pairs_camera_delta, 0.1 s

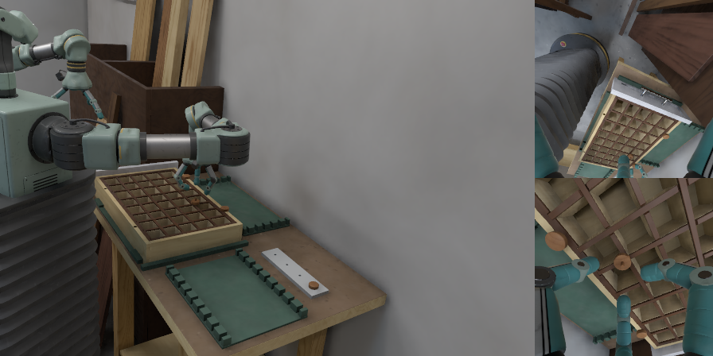R -230 33 1476, -11 92 37, -89 -25 37, 51, tips 0 -41 143, 26 15 133, -25 14 133. L -660 -225 1607, -10 93 36, 0 -37 93, 142, tips 0 109 127, 95 -55 129, -95 -55 129. Base. Camera 715, 11 -92 -37

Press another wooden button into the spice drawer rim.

R: position x=+1 y=+1 z=+1 grip=-21 thumb thumb_x=+0 thumb_y=+12 thumb_z=-11 index index_x=-11 index_y=-6 index_z=-1 middle middle_x=+11 middle_y=-6 middle_z=-1 | L: position x=+0 y=+0 z=+0 thumb thumb_x=+0 thumb_y=+0 thumb_z=+0 index index_x=+1 index_y=-1 index_z=-1 middle middle_x=-1 middle_y=-1 middle_z=-1 | base forward=+0 left=+0 turn_left=+0.0
